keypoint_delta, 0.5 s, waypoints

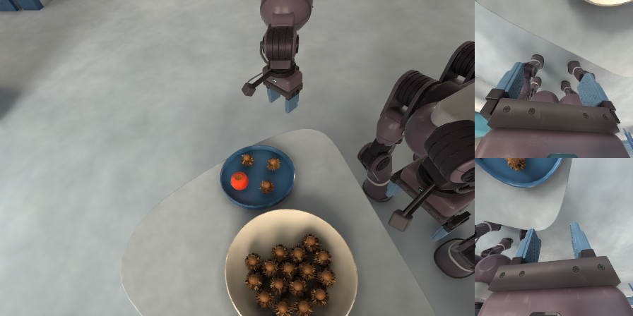R 47 551 615, 1 100 0, -65 0 76, 54. L 264 529 253, 0 100 0, -46 0 89, 94. Camera 1113, -11 78 61, 99 15 0

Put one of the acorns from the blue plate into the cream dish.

R453578384514500521489501478 L500500500
